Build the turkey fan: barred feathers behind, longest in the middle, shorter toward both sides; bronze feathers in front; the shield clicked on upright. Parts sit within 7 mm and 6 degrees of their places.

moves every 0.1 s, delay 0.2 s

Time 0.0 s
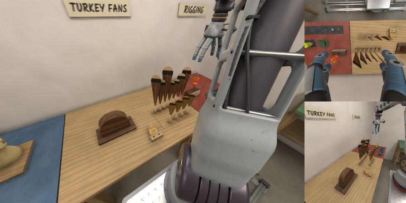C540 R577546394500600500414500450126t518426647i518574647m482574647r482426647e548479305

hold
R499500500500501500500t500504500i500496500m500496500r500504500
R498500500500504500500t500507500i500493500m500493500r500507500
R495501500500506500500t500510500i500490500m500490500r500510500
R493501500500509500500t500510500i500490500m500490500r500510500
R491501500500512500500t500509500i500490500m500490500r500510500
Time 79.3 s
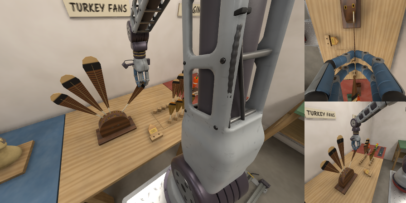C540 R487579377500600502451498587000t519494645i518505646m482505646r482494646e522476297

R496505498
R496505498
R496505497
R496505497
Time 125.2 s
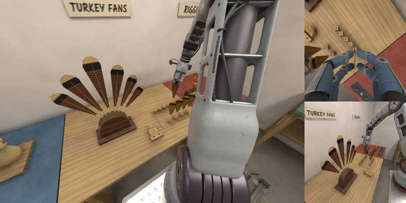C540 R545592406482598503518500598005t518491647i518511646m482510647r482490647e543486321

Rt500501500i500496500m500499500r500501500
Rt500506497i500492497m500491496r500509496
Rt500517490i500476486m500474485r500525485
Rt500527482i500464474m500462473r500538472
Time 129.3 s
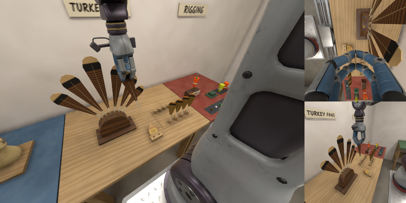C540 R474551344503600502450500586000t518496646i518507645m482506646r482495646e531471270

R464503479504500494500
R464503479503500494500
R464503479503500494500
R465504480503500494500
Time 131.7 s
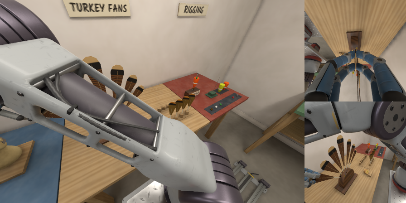C540 R392576320549582529450499587000t518496646i518507645m482506646r482495646e453511283

R502502501
hold
hold
hold
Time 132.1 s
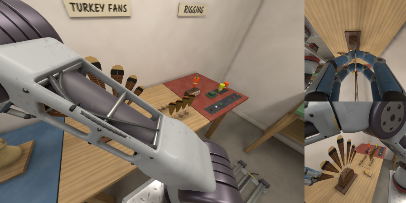C540 R393578322549582529450499586000t518496646i518507645m482506646r482495646e453511284

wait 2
R500501500
R501502500
R502502501
R502502501
R501502501
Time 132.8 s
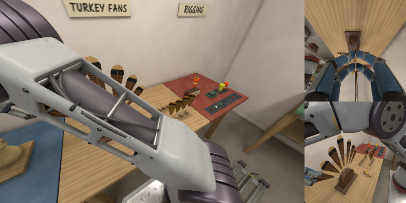C540 R393578322549582529450499586000t518496646i518507645m482506646r482495646e454510284

R501502501
hold
hold
hold
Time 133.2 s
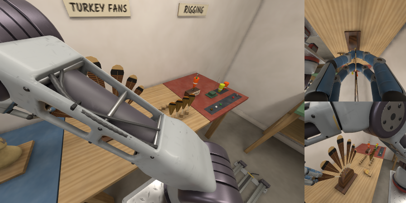C540 R394579323549582529450499586000t518496646i518507645m482506646r482495646e454510284

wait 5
R501501500
hold
R501501501
R501501501
R501501500
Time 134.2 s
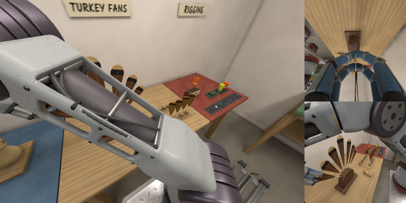C540 R394579323549582529450499586000t518496646i518507645m482506646r482495646e454510284

R501501500
R501501501
R501501501
Rt500526483m500461470
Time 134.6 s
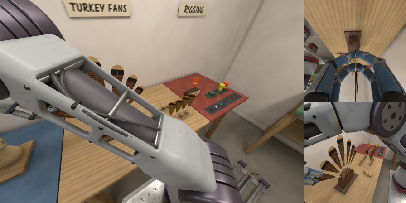C540 R395580323549582529450499586000t518496646i518507645m482506646r482495646e454510284

hold
R500500500
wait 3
R501501500
R502502501
R503503501
R504504502
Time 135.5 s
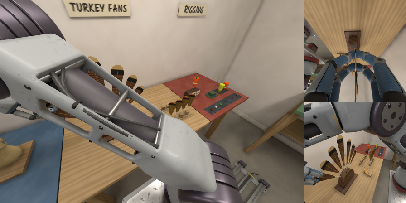C540 R395580323549582529450499586000t518496646i518507645m482506646r482495646e455509284

R504504502
R504505502
R504505501
R505505502
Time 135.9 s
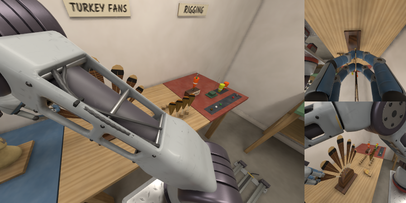C540 R396582324549582529450499586000t518496646i518507645m482506646r482495646e455508285

R504505503
R504505503
R503504502
R503503502
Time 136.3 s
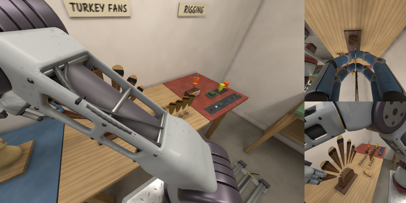C540 R398584325549582529450499586000t518496646i518507645m482506646r482495646e456507285

R502503502
R502503501
hold
R502502501
